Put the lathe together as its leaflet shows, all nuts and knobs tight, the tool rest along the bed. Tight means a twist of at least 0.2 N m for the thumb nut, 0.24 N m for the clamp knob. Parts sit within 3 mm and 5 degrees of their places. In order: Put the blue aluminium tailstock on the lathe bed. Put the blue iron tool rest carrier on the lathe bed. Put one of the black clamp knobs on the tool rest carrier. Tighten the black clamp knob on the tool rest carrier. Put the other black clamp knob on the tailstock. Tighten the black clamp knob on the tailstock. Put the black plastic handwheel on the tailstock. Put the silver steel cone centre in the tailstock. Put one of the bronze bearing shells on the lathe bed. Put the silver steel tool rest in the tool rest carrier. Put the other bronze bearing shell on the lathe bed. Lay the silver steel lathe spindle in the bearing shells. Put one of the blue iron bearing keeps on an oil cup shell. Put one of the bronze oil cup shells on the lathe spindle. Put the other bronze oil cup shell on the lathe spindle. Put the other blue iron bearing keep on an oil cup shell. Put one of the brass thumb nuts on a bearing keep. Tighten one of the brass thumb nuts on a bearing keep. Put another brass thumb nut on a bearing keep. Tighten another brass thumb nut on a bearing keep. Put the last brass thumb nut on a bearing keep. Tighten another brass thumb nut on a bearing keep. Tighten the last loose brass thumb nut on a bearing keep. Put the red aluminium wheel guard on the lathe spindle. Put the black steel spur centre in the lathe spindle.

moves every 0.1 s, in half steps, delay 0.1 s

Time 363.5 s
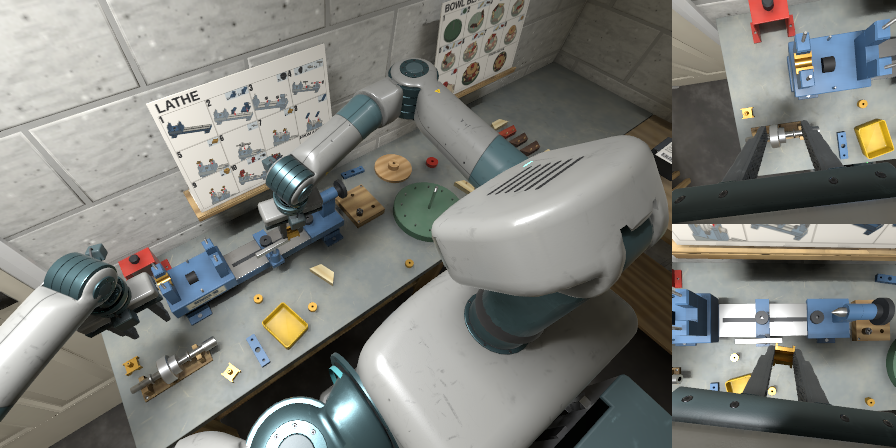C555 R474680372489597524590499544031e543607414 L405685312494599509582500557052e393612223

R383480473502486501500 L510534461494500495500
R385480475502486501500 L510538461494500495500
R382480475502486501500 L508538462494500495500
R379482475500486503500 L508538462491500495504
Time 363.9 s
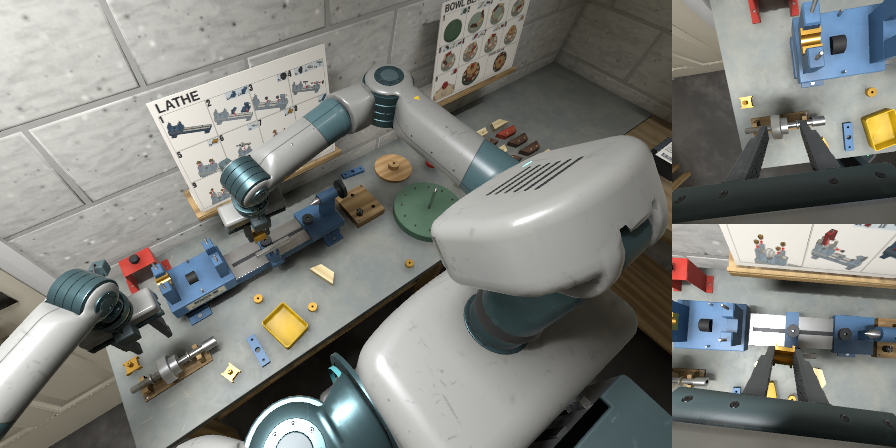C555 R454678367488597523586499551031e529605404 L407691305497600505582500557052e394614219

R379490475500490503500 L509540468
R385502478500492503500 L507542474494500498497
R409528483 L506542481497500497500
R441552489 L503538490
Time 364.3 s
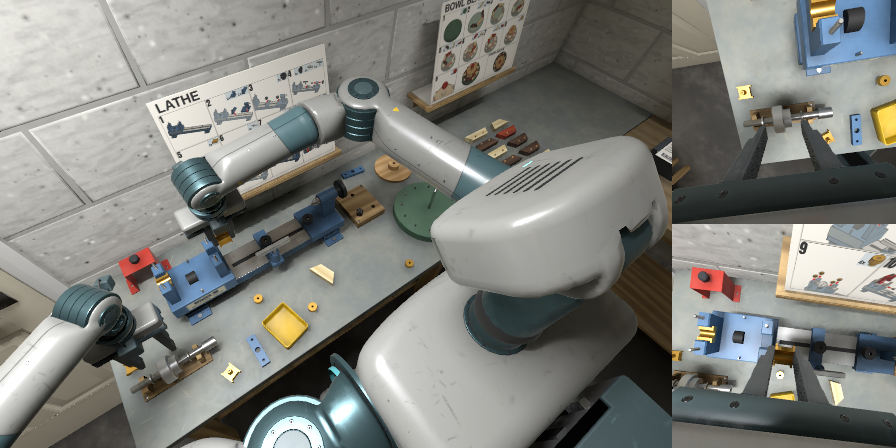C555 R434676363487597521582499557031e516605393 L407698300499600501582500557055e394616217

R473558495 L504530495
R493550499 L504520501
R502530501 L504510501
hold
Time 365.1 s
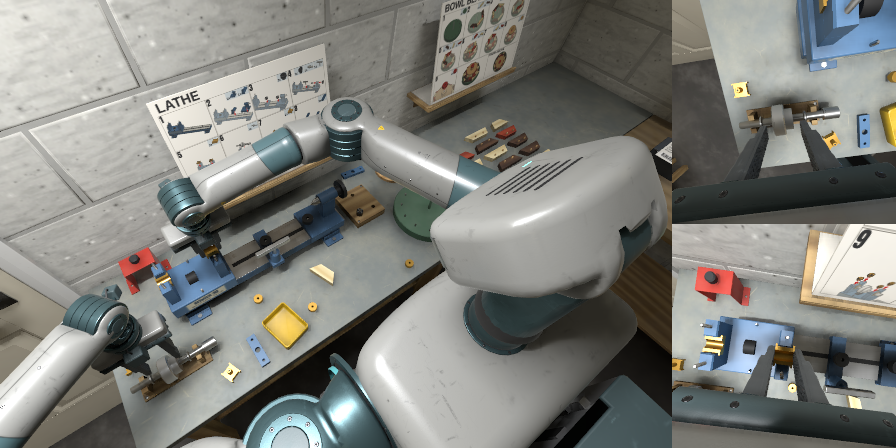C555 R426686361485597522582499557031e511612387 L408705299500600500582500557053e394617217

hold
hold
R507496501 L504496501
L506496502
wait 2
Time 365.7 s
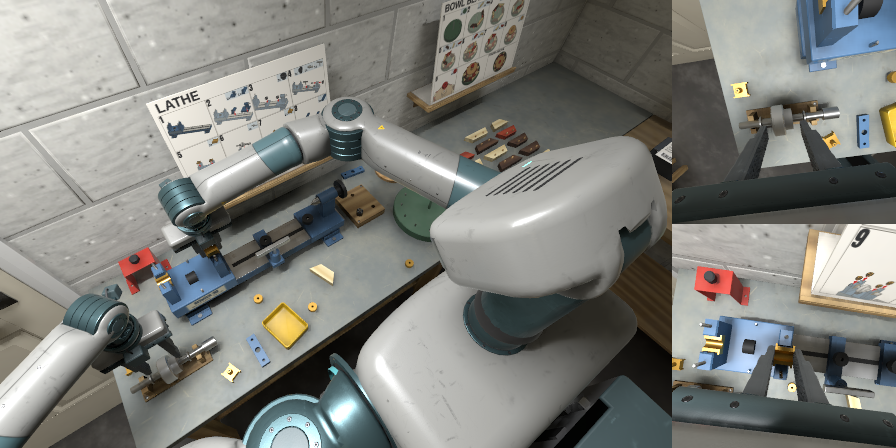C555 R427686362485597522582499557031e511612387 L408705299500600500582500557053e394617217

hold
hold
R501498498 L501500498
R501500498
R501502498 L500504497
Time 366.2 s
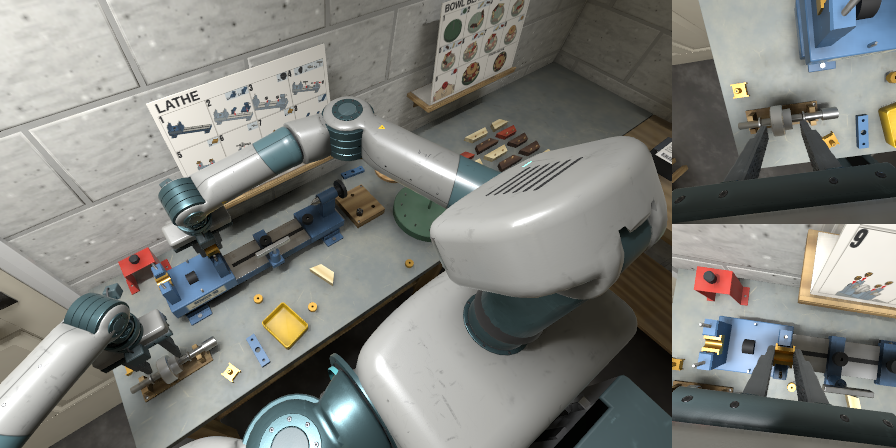C555 R427686362485597522582499557031e511612387 L408705299500600500582500557053e394617218

R501504498 L500506497
R503506497 L500508497
R503506497499500502500 L500510497
R503506497 L500510497
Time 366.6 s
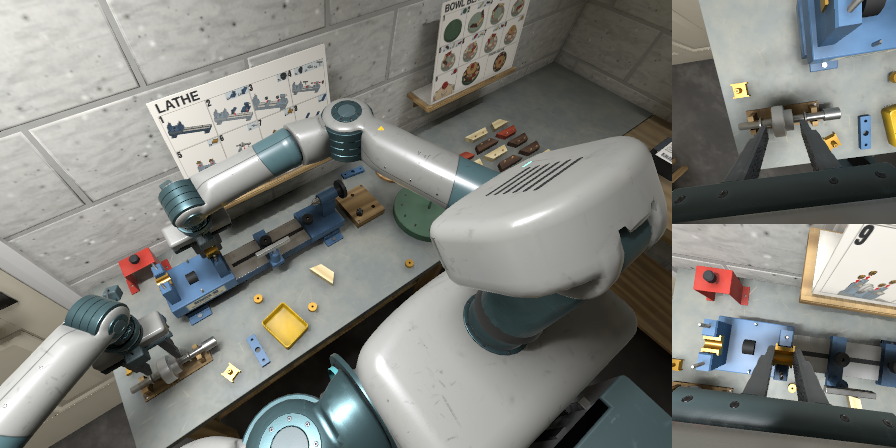C555 R426687362486597522582499557031e511612387 L407706299500600500582500557053e394618218

R503506497 L500512497
R504506498 L501512498
R503508497 L501512498
R501508498 L501512498
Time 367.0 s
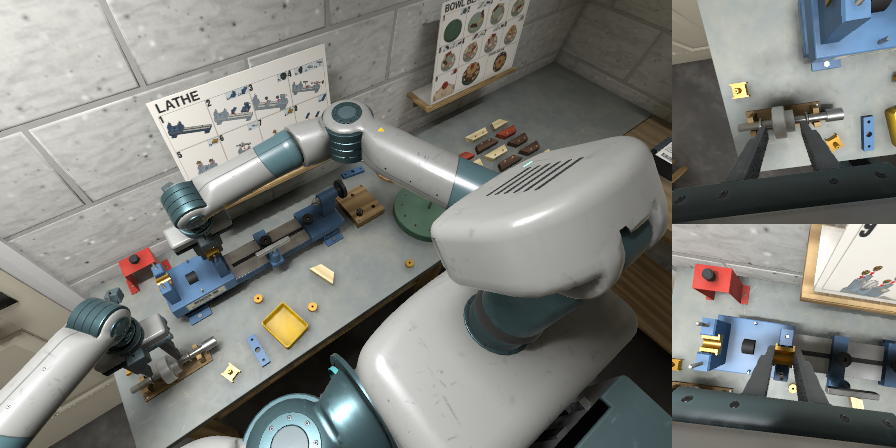C555 R426689361485597521582500557031e511613387 L407708299500600500582500557053e394618218

R501508498 L503512500
R501508498 L503512500
R501508498 L501512498
R501508498 L501510498500500500503
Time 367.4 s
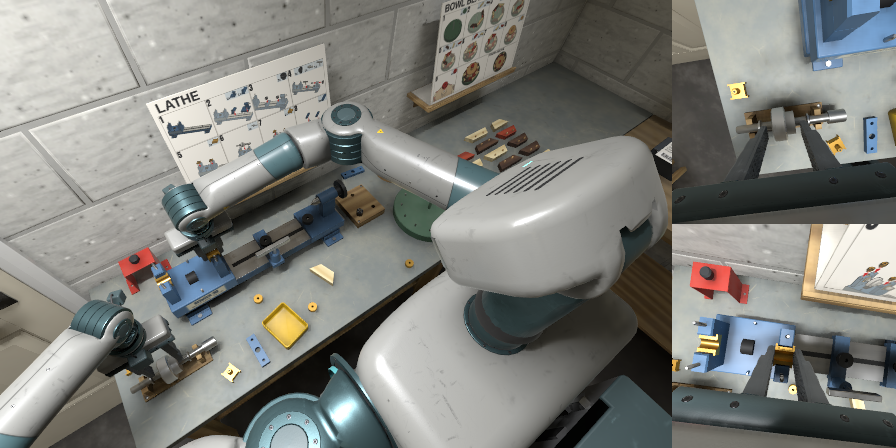C555 R426691361485597521582500557031e511614387 L407711299500600500582500557053e394619218

R501508498 L501512498
R501508498 L503512500500500500496
R503510497 L503512500
R504510498 L503510500
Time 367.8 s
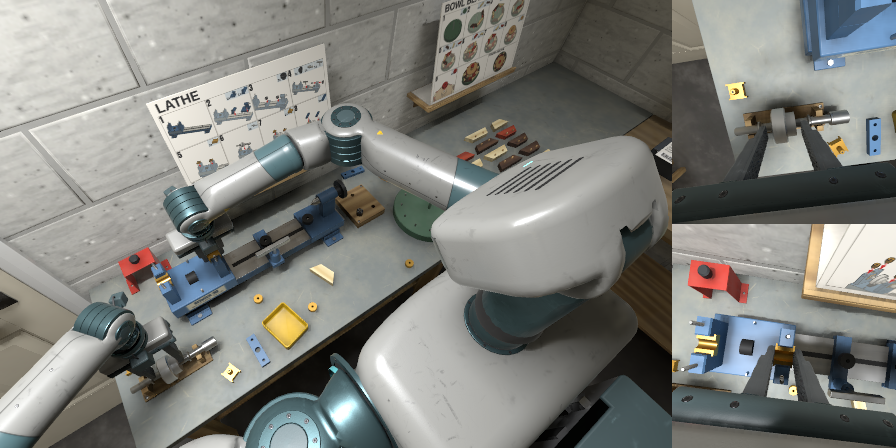C555 R426692362485597521582500557031e511615387 L407713299500600500582500557052e394620218

R504510498 L503510500
R504508498 L503510500
R504506498 L503508500
R504504498 L501506498
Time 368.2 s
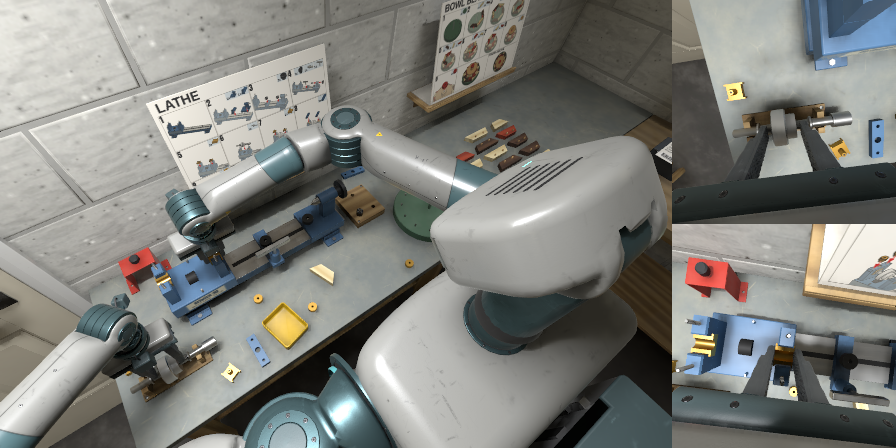C555 R427694361485597521582500557031e511616387 L407715299500600500582500557053e394620219

R503502497 L501504498
R503502497
hold
R503498500
hold
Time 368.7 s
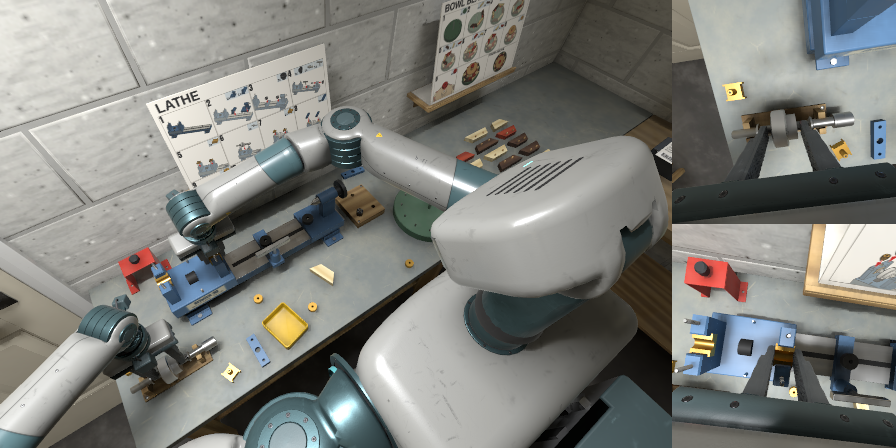C555 R427695361485597521582500557031e511617387 L407716299500600500582500557053e394621219

hold
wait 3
R504498498500500500514 L504498501499500502493
L507498501499500502460
L507498501500500500460
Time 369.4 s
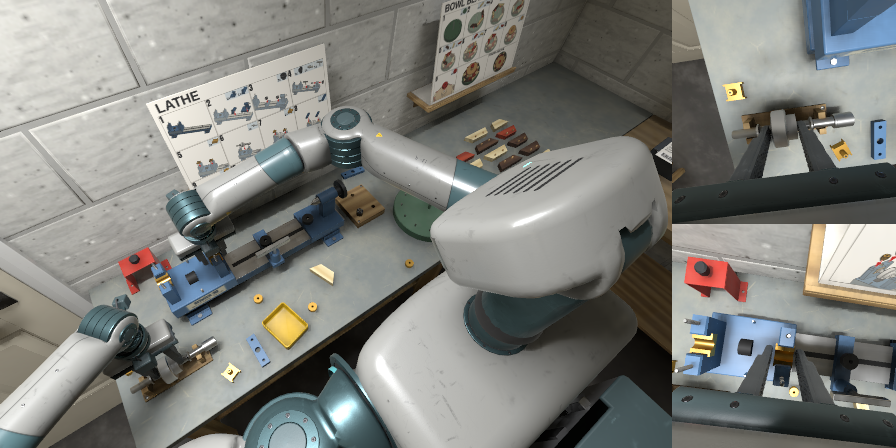C555 R427695361485597521582500557045e511617387 L407716299500600500582500557039e394621219

L506498500500500500490
L503498500500500500490
L503498500500500500490
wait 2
R503492500 L504496498
R501486498 L504492498
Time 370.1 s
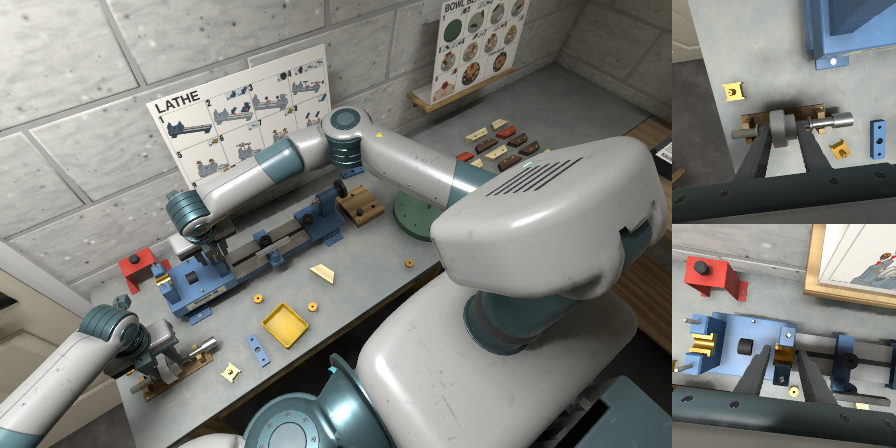C555 R427695361485597521582500557045e511617387 L407716299500600500582500558039e394621220

R501478498 L504486498
R501472498 L504480498
R504468498 L503474500
R506468500 L503470503
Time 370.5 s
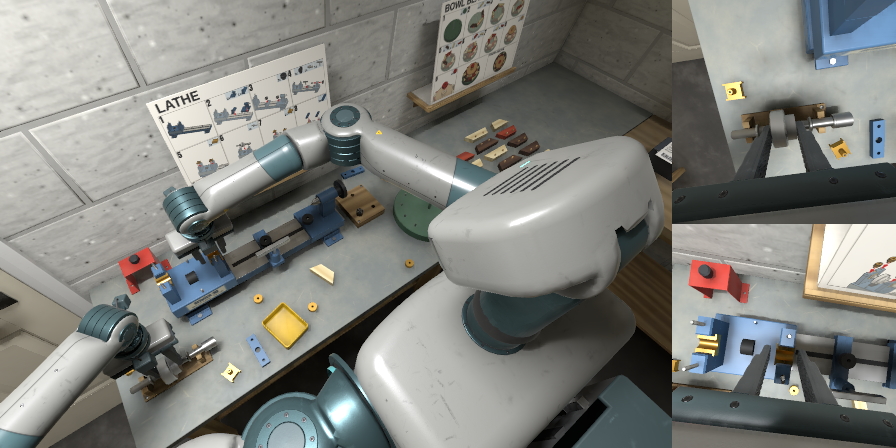C555 R426691361485597521582500557045e511615387 L407715299500600500582500558039e394621219

R506468500 L503470503
R504468501 L503466503
R503472500 L503472500
R504480498 L503478500
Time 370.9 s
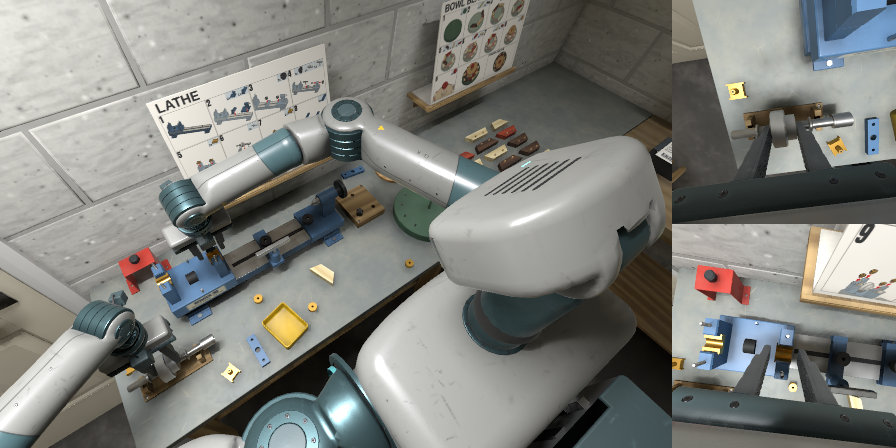C555 R426687361485597521582500557045e511612387 L407711299500600500582500557039e394620219

R504488498 L504486498
hold
hold
hold
R507478501500500500504 L503484500
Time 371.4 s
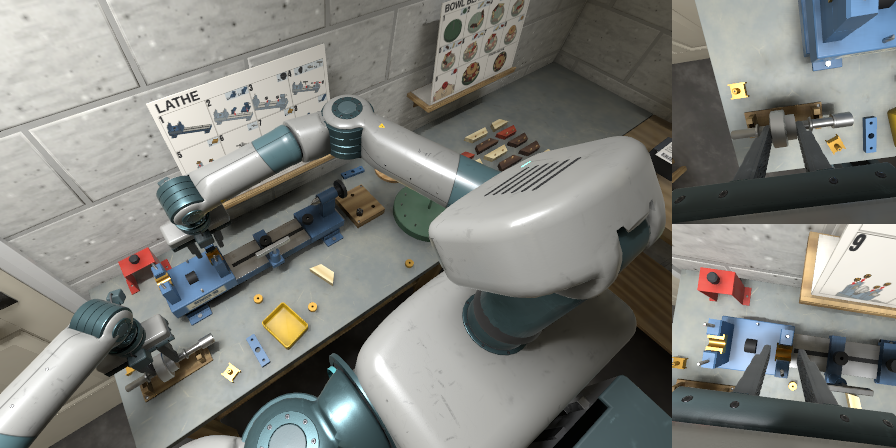C555 R426685361485597521582500557045e511611387 L407710299500600500582500558039e394619218

R515460505500500500503 L503474500
R535444517 L503460503
R559446527 L505448504
R582460536 L506442505
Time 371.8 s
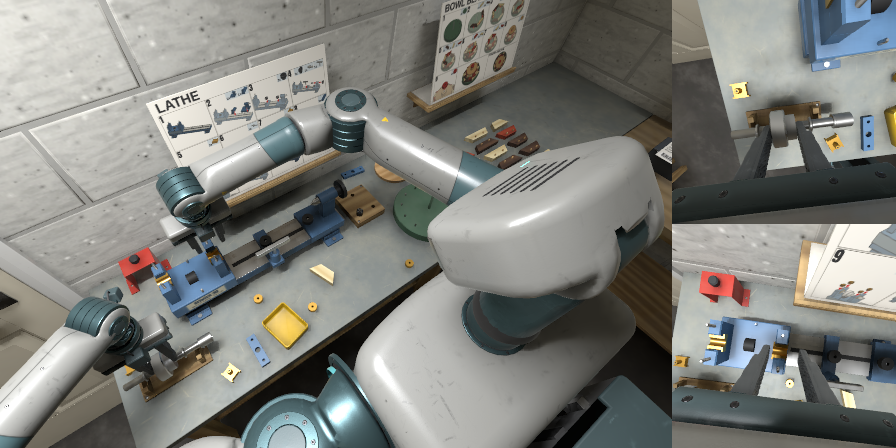C555 R429679363485597521582500557048e513608389 L407707299500600500582500558039e394619218

R597474544500500500505 L508438507
R606486549 L506442505
R607490550498500499507 L505442507
R608494553 L504444511
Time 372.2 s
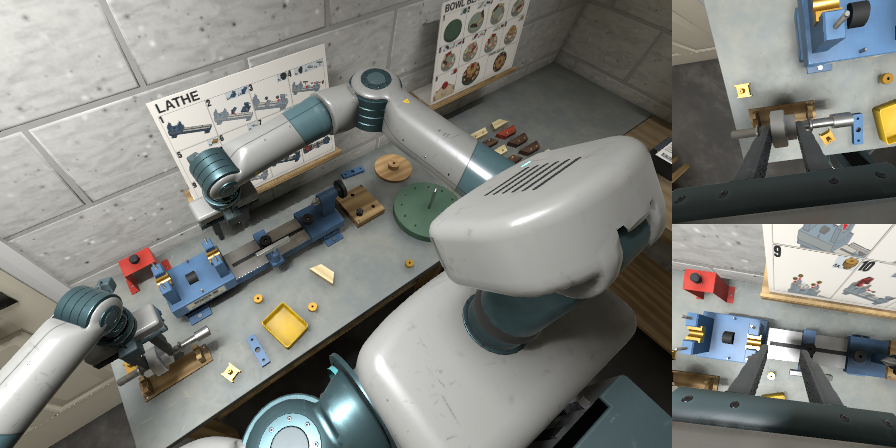C555 R444675370485596521582500558055e524604400 L407698300500600500582500557039e394617217

R606498551 L505446512
R606498551 L506446518
R607496550498502499504 L507448519
R608496553 L506448521
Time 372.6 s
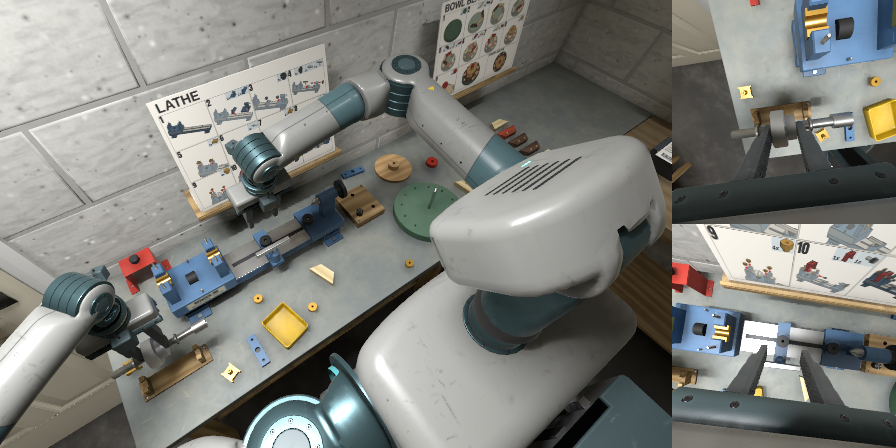C555 R461674379485597521582501558059e539603411 L408690302500600500582500558039e394615218

R609496554498502499503 L507448522
R607496560 L506450524
R604498563500502497504 L508450528e488482535
R599500569498502496500 L508452531
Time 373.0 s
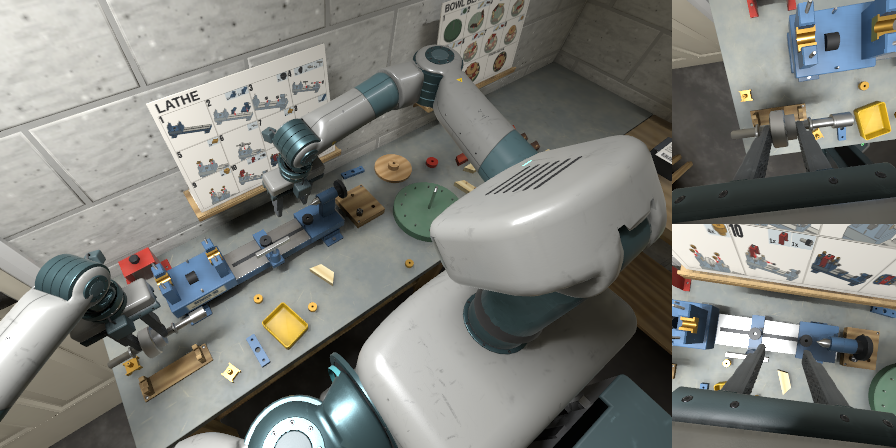C555 R478674388485597520582501557066e557603420 L408683306500600500582500558039e393613222

R596504572498504496504 L511456533
R594506575498506499500 L510460538
R592508577498506499503 L512464542
R590506577498506499500 L512470544
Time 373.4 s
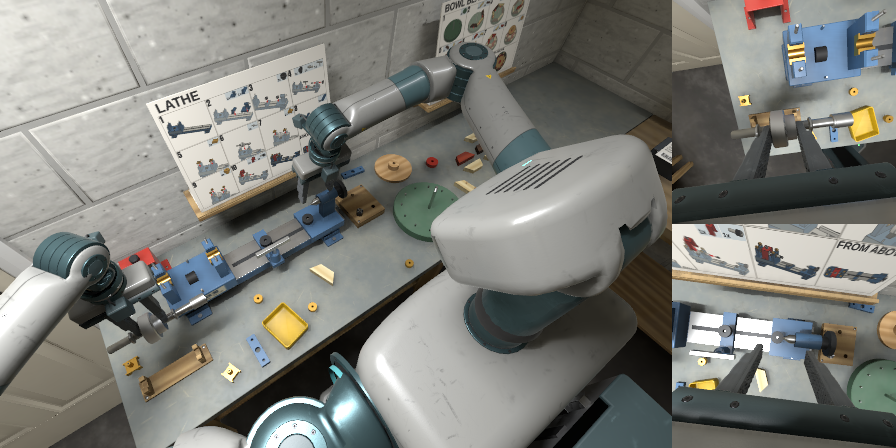C555 R493675400486597520583500555073e576603425 L409677312500600500582500558039e391611228

R590504577498506499504 L511474546
R591504575498506499500 L512480547
R592506574498506499503 L512484547
R592508577500506500500 L514486549
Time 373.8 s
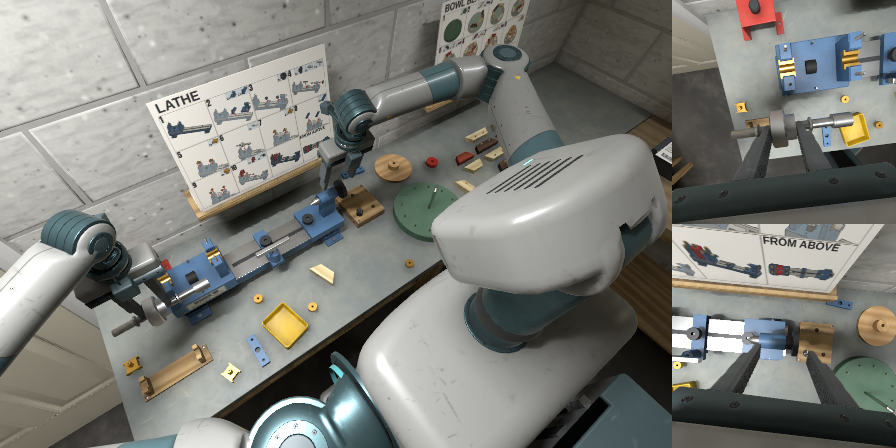C555 R507676413488597519585501552080e594605427 L411674319500600500582500558039e390610236

R592506577500506500504e601506489 L514484549
R591504578500506500500 L514486549
R590500577498506499504 L514486549
R590500577498506499500 L514488549e499494560
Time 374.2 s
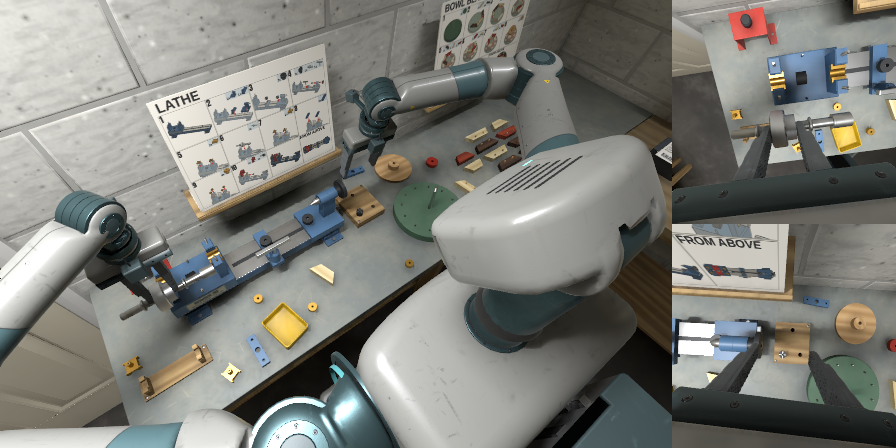C555 R522677426488597519587501550088e612606425 L412673328500600500582500558039e389610245

R587504577500506497504 L512486550
R573518581 L512486550
R553536582501504498500 L510488550
R519554579500504500500 L508490549
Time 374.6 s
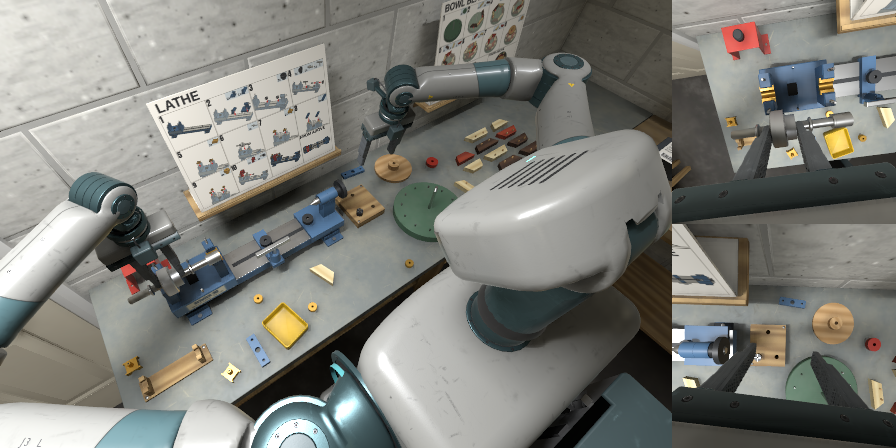C555 R535679439490598519588500547092e626607422 L414672336500600500582500558039e389609254

R490568573500502500505 L507492551
R468578565 L504496551e506496555
R459584563503500500503 L501500548502500501500
R456584560 L499506544
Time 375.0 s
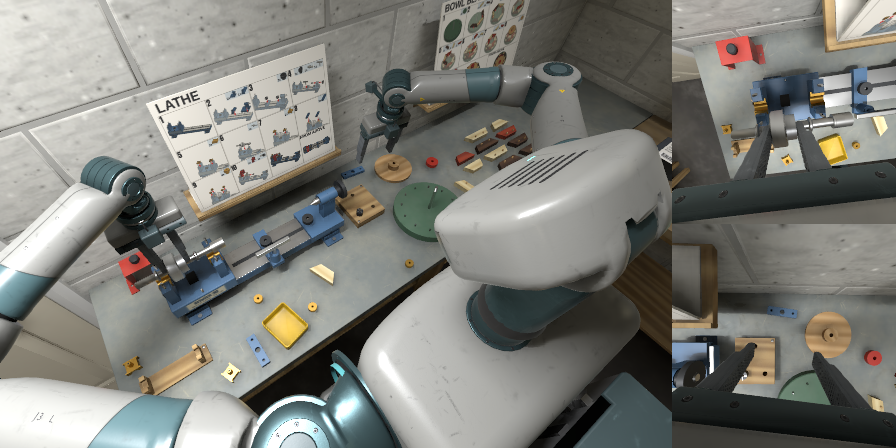C555 R533690452490598518589500546100e624612423 L415672345500600500582500558039e389609262

R455584559 L497512540
R455582556 L499524528
R457584553502500501500 L502532520
R465586544 L503536508
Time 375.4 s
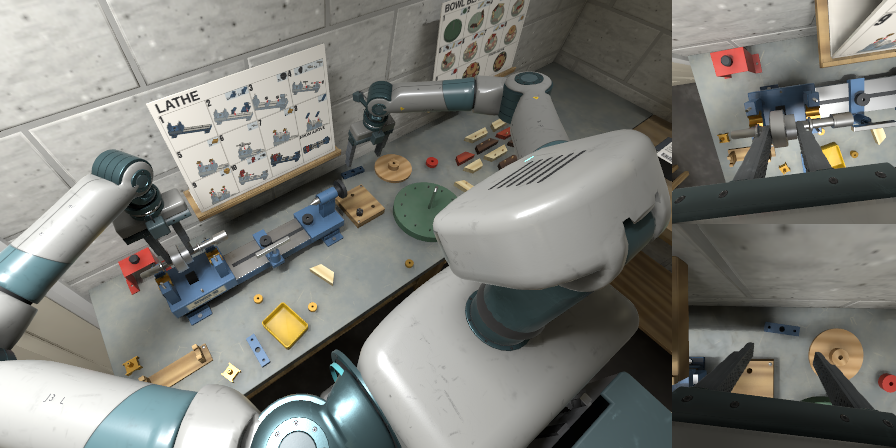C555 R526705462491598518589500546100e614619425 L414676351500600500582500557039e390610269

R474580533502500501505e445540503 L502534501
R484566518 L501524498e502512510
R491548511 L503516497
hold
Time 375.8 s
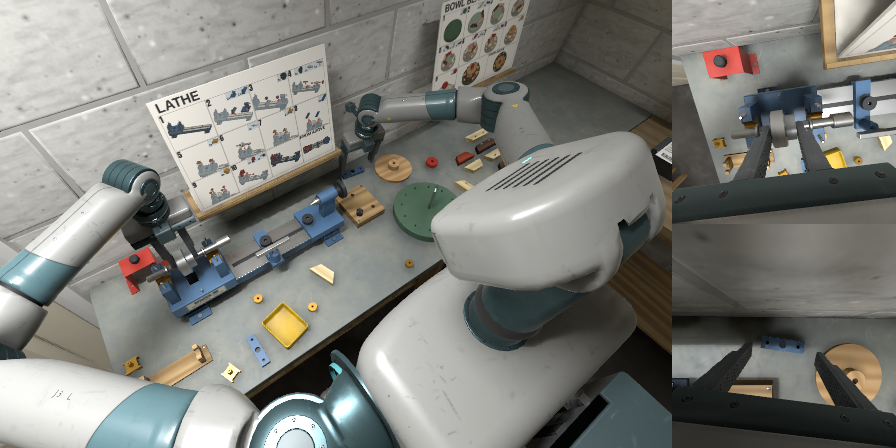C555 R522718467491598518589500546105e605626425 L414682352500600500582500557039e390613270

R499510502
hold
R501500498500500500503
hold
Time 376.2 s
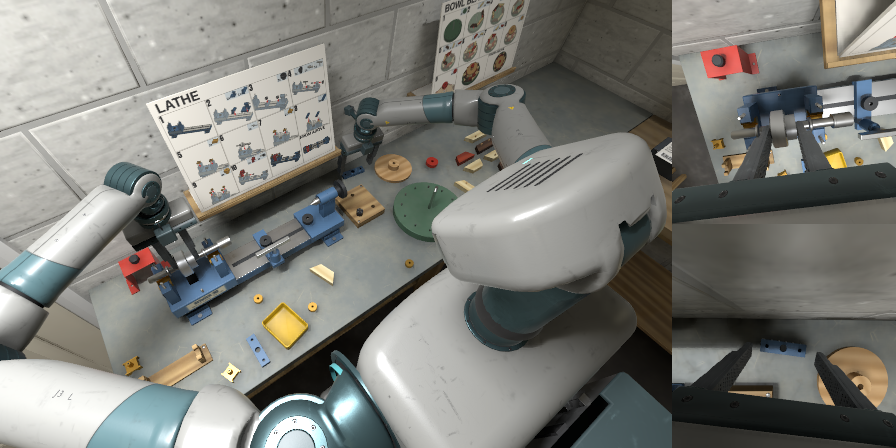C555 R521720468490598519589500546106e604627425 L414683352500600500582500557039e390613270

R503498497500500500494
hold
hold
hold
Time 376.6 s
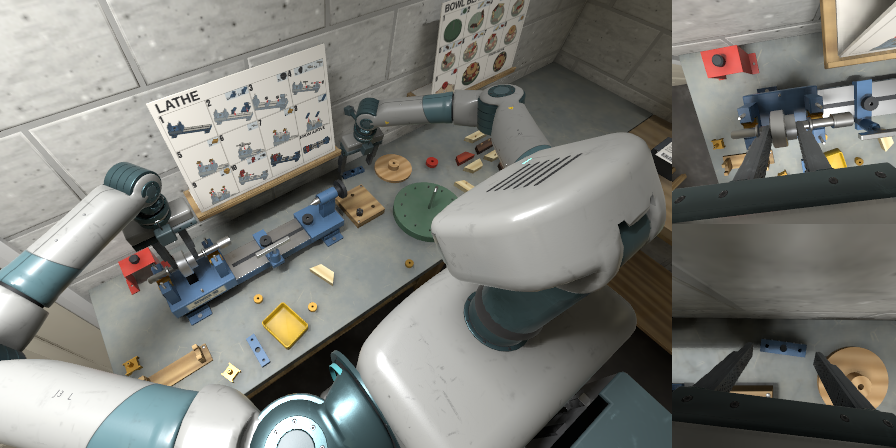C555 R521720468490598518589500546102e604628425 L414683352500600500582500558039e390613270

hold
hold
hold
R500498497 L501494496
R498498496
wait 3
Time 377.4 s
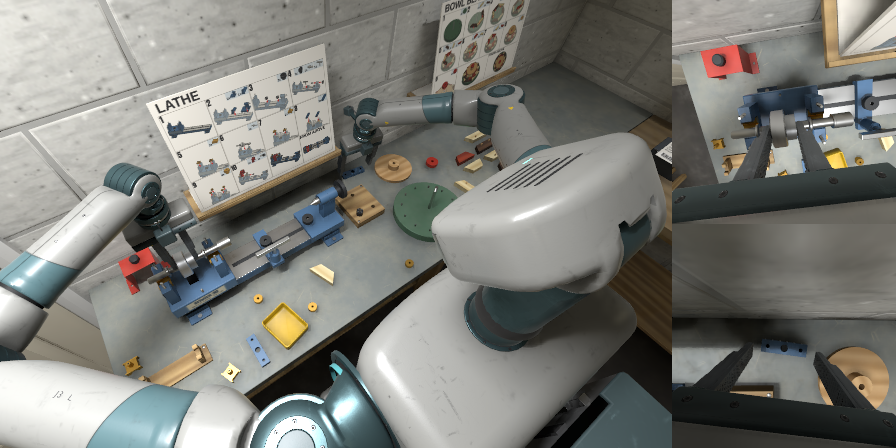C555 R521720468490598518589500546102e603628425 L414683352500600500582500557039e390613270

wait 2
R503500497
R501502498 L501496498
R501506498 L501498498498500499500
R501510498 L501500498
R501512498 L501502498
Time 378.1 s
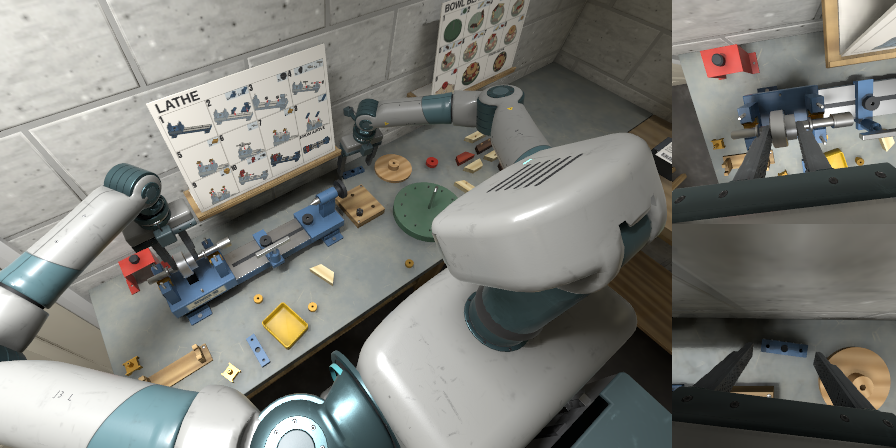C555 R521721468490598518589500546102e603628425 L414684352500600500582500557039e390614270

R500512500 L501502498
R500510500 L501502498
R500508500502500501500 L501502498
R502508501 L503502500
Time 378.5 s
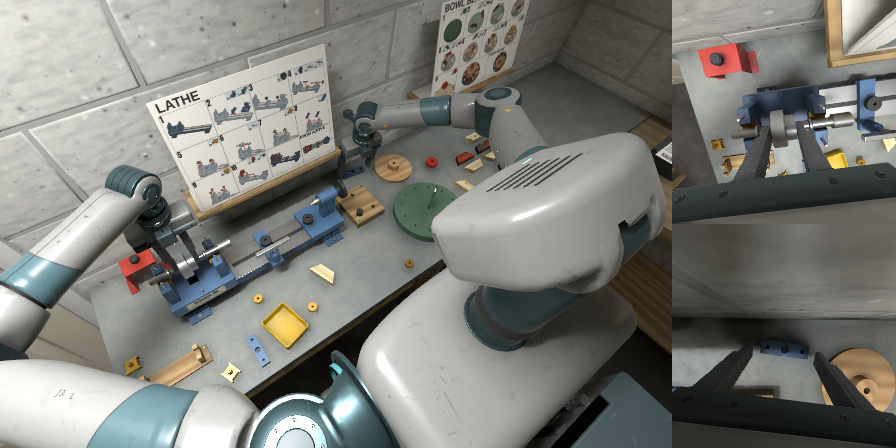C555 R521724468490598518589500546102e602629425 L414685352500600499582500557039e390614270

R502508501 L503502500
R502510501 L503502500
R503510500 L501502498
R503510500 L501502498
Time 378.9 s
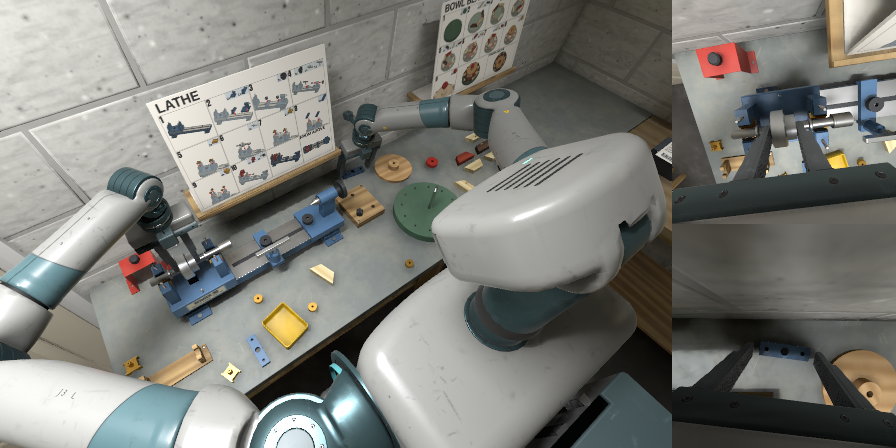C555 R520725468490598519589500546102e602630425 L414687352500600499582500557039e391615270

R502508501 L501502498
R500508500 L501502498
R500508500500500500503 L501502498
R500508500 L504500498
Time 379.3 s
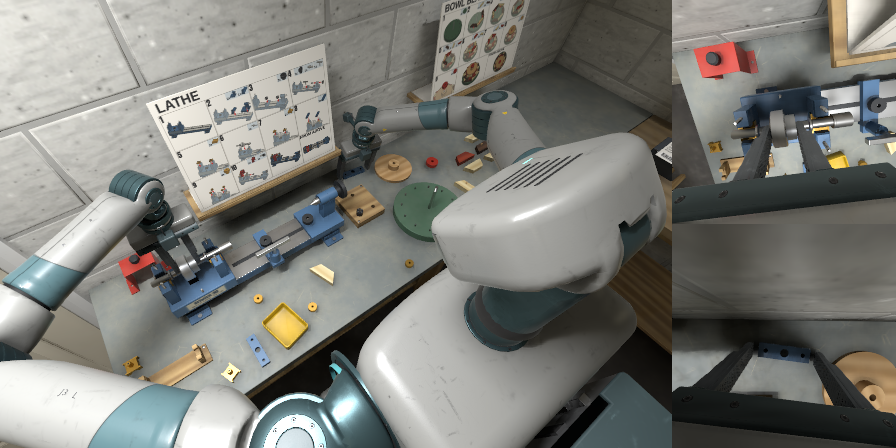C555 R520727469490598519589500546102e601631425 L413689352500600499582500557039e391616270

R500506500500500500495 L504500498
hold
R500502497 L503496497
hold
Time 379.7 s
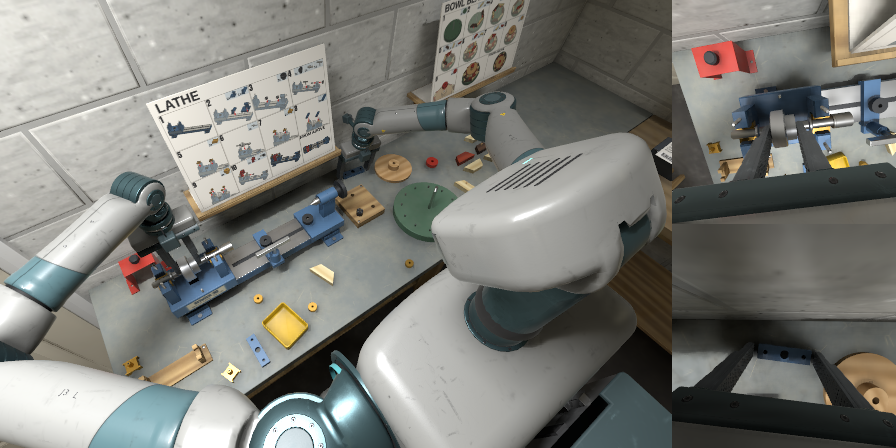C555 R520729469490598519589500546100e601632425 L414690352501600499582500557039e391617270

hold
hold
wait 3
R503496500500500500493 L501496498
R506496500500500500460 L501502498500500500514
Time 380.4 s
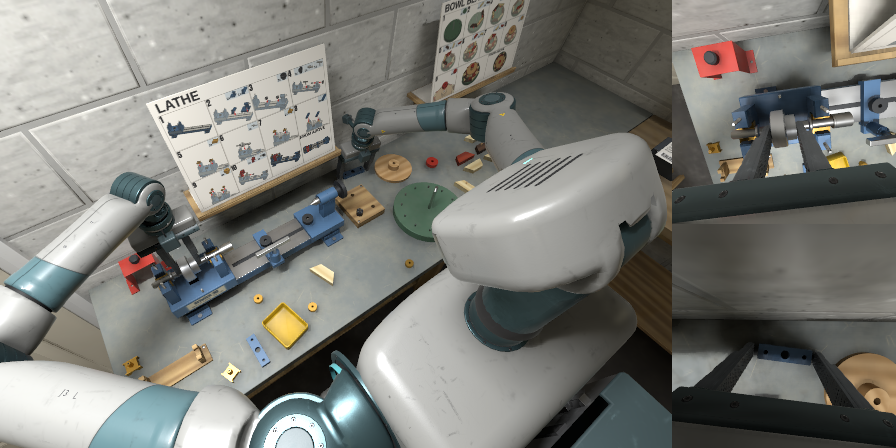C555 R520729469490598519589500546100e600632425 L414690352501600500582500558039e391617270

R506496500500500500460 L501502498500500500511
R503498500502500501490
R501496498502500501490
R501496498500500500490
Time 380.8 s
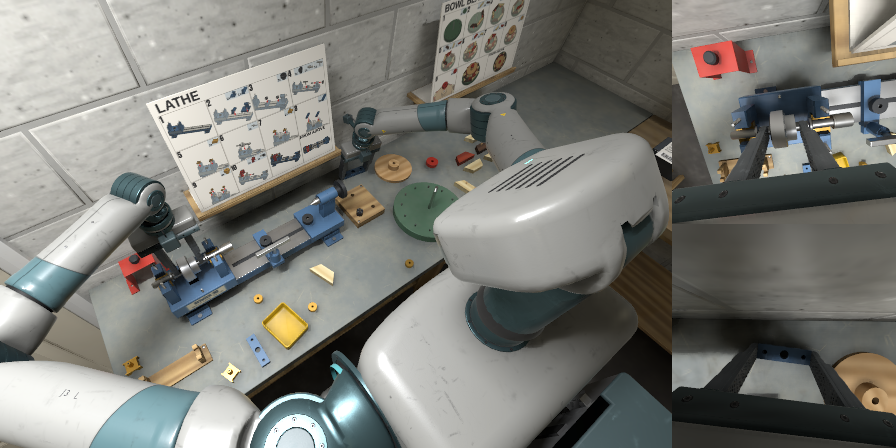C555 R521729469490598519589500546085e601632425 L414690352501600500582500558050e391617270

R501496498500500500500
hold
hold
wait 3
L503480497
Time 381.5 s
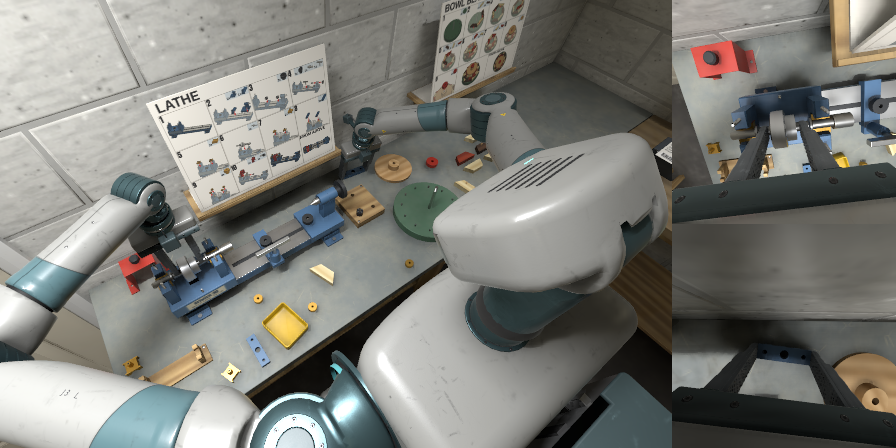C555 R521729469490598519589500546085e601632425 L414690352501600499582500557050e391617270

L501458496500498500503
Re492502501 L496432486500496500500e498466493
L488424474500490500492
L478438458500478500500
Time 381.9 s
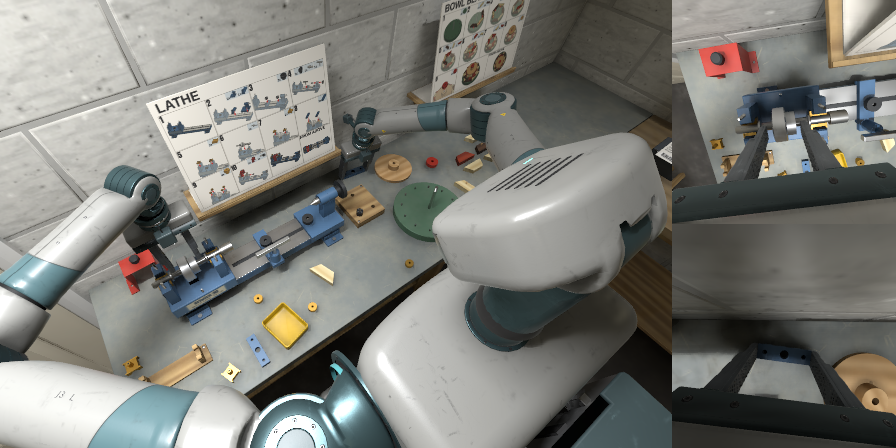C555 R521729469490598519589500546085e601632425 L413684351500600500581500559053e390615270

L469460444500468500497
L462480433500460500500
L458490427500458500497
L457494424500456500500
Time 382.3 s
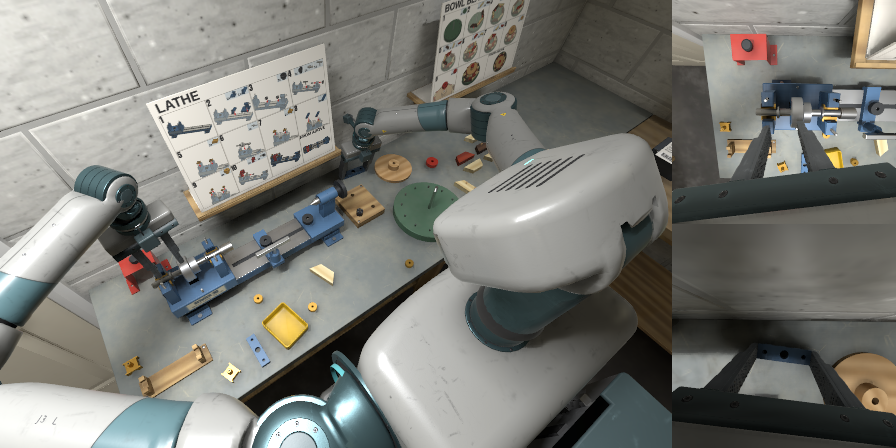C555 R521729469490598519589500546085e601632425 L408677343500600500569500572040e389611261

L459494422500456500497
L459496425500456500500
L459500428499458502500e502498430
L461508435499458502500
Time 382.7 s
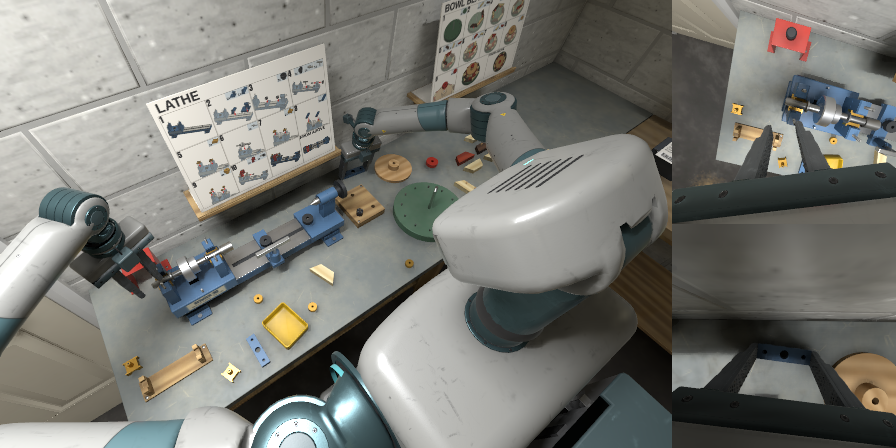C555 R521729469490598519589500546085e601632425 L401676330500600500549499587037e389611247

L464514440500456500497
L468520449500456500507
R501498498 L470522456500456500500
L473526461500458500500
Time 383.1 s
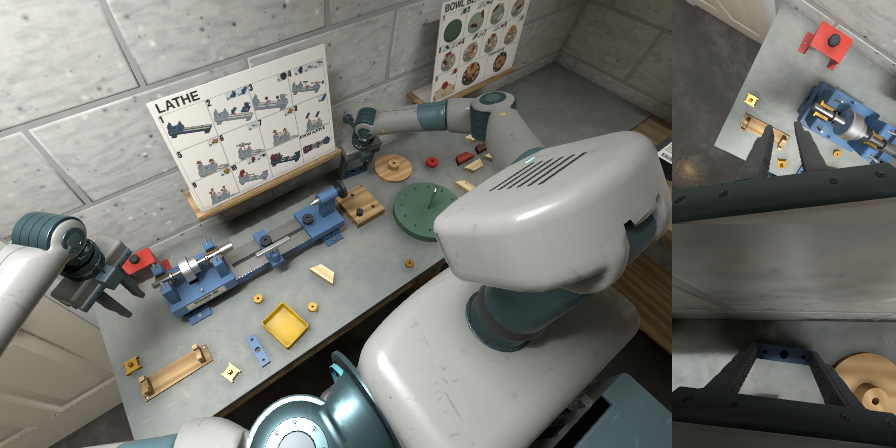C555 R520729469490598519589500546085e600632425 L395679321500600500526500596034e390611236

L474530462500458500500
L476534464500456500500
L476536464500456500497
L475538465500456500507
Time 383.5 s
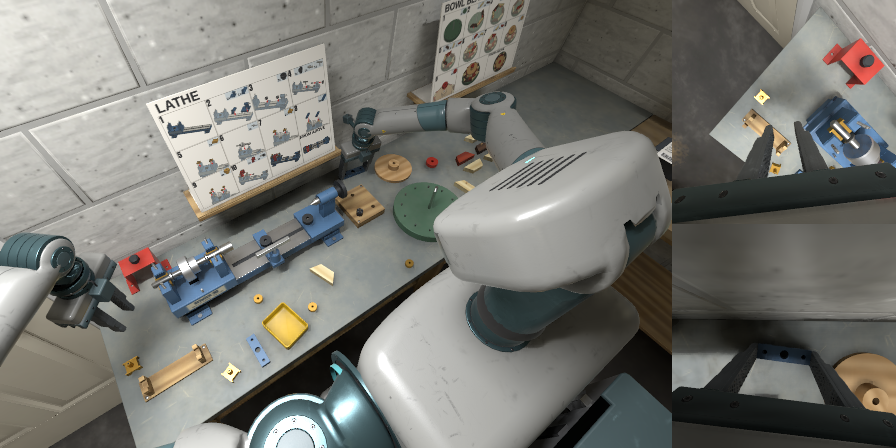C555 R520729469490598519589500546085e600632425 L390684315501600500502500600034e391613230

L473536467500456503500
L473538467500458503500
L475538468502458501500
L476540466500458500500
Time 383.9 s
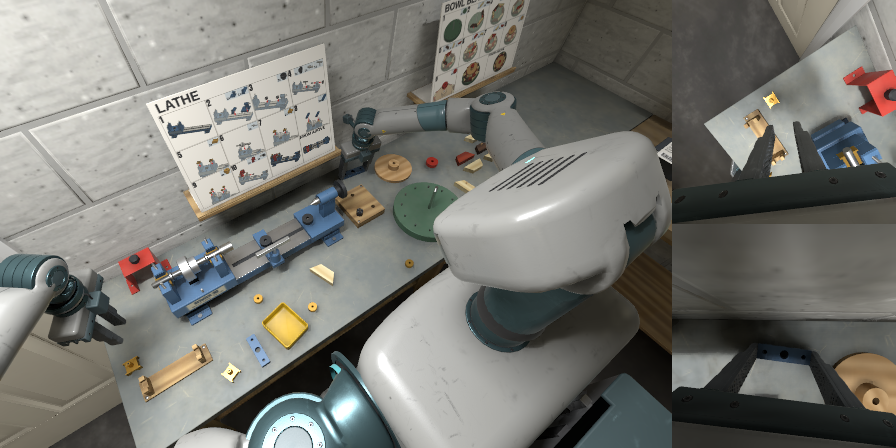C555 R520729469490598519589500546085e600632425 L385691310500600500477500597031e392615225

L478540468500456500497
L479540469500456500507
L482542472500458500500
L484558476500468500500
